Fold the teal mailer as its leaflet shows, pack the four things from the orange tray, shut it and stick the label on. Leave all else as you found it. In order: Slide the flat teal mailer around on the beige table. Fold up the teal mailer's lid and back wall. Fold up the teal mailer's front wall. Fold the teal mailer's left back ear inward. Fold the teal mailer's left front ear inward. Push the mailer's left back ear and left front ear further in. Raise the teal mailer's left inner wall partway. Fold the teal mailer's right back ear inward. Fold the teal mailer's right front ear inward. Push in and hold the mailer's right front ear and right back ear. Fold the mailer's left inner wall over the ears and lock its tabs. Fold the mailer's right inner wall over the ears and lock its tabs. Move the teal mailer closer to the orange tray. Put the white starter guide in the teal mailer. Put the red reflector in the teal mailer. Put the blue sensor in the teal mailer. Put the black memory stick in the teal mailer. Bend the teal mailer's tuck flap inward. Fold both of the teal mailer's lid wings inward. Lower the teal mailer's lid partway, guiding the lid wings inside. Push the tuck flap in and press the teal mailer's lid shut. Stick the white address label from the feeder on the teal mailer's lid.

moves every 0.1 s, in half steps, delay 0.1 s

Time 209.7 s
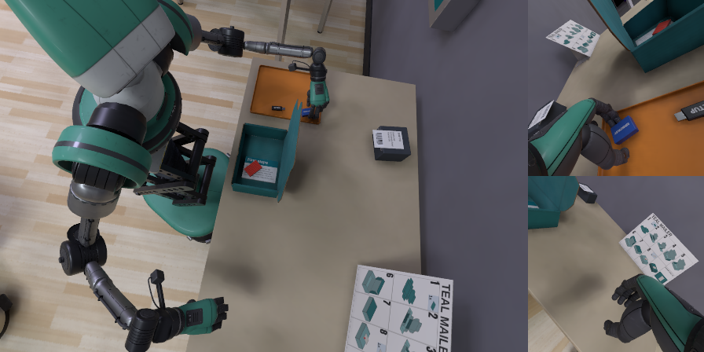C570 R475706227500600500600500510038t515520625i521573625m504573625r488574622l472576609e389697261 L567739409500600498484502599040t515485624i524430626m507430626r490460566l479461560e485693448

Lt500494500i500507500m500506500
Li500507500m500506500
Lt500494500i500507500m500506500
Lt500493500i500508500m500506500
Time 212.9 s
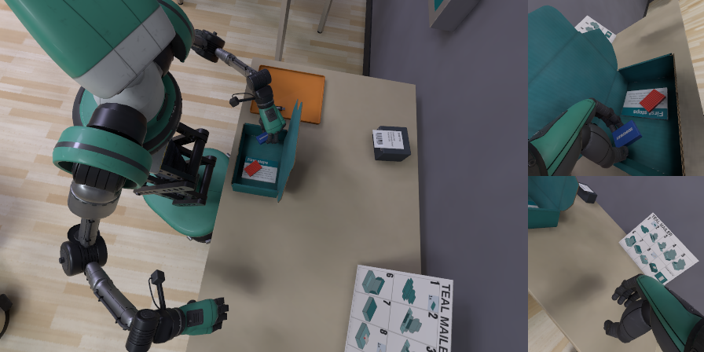C570 R475706227500600500600500510038t515520625i521573625m504573625r488574622l472576609e389697261 L521727367501600498449502586027t514482625i524440626m507440625r490458556l478458551e462705454

L500562500
L500544503
L499532501
L499524501
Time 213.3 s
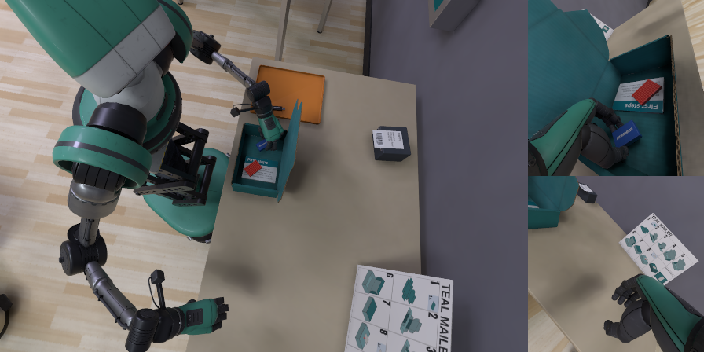C570 R475706227500600500600500510038t515520625i521573625m504573625r488574622l472576609e389697261 L521737367501600498449503586027t514482625i524440626m507440625r490458556l478458551e458706454

L501514501
L501504501
hold
hold
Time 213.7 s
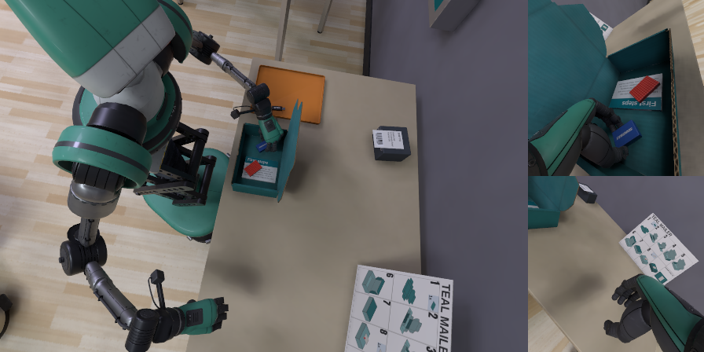C570 R475706227500600500600500510038t515520625i521573625m504573625r488574622l472576609e389697261 L521739367501600498449503586027t514482625i524440626m507440625r490458556l478458551e458706454

Lt501489498i499506498m499504498
Lt499500500i500501500m500501500
Lt500501500i500499500m500499500
Lt500501500i500498500m500498500
Lt500501500i500497500m500498500
Lt500502500i500497500m500497500
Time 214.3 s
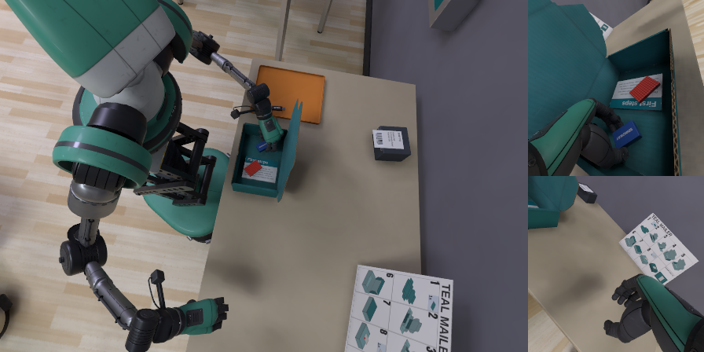C570 R475706227500600500600500510038t515520625i521573625m504573625r488574622l472576609e389697261 L521739367501600498449503586031t514484625i525438626m507438626r490458556l478458551e458706454

Lt501507499i499489499m500488499r500500503l501502502
Li499487499m500488500r500501503l500501503
Lt501505499i499490499r500502507l501502506
Lt501502500l500501504
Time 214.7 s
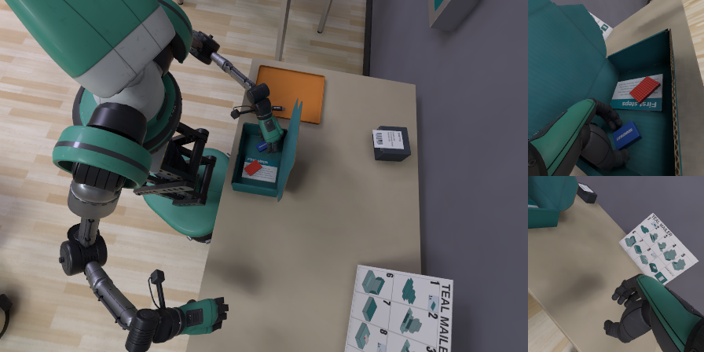C570 R475706227500600500600500510038t515520625i521573625m504573625r488574622l472576609e389697261 L521739367501600498449503586048t515490624i524427626m507427625r490459559l478459553e458706454

L500494500t501500500
L500486500r500500502l500500502
L500468500t500497500r500500502
L500448500t499495500r500500502
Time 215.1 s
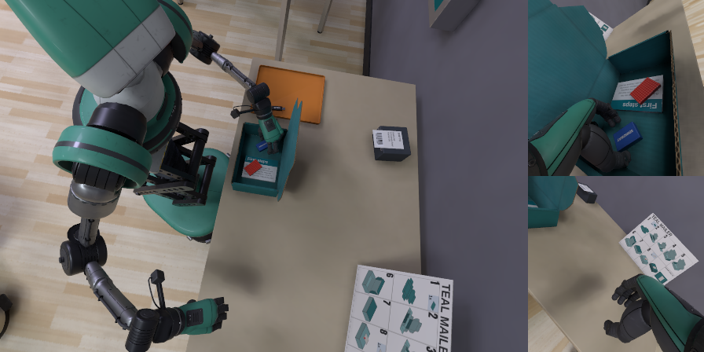C570 R475706227500600500600500510038t515520625i521573625m504573625r488574622l472576609e389697261 L521737367501600498449503586050t516490624i523425625m507426626r490460564l478460557e459706454

L500422503t499494500r500500502l500500501
L499402504t500494500
L499404524500506500500t500495500
L496426559501518501500l501500501e508468538
